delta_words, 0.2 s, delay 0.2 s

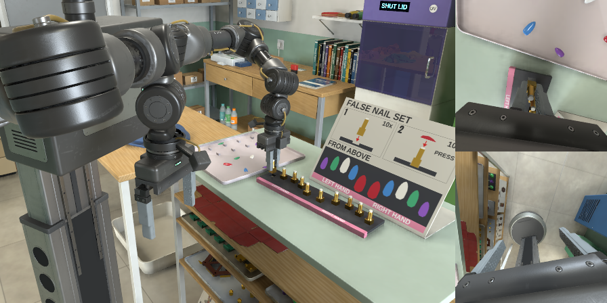R -106 392 612, 0 100 0, -49 0 -87, 110. L 148 587 1213, 0 100 -1, 78 0 63, 17. Base. Camera 1489, 0 40 92, 100 1 0

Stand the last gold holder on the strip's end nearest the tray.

R right 0 L down 4 tipaway 0 close 8 B500500500
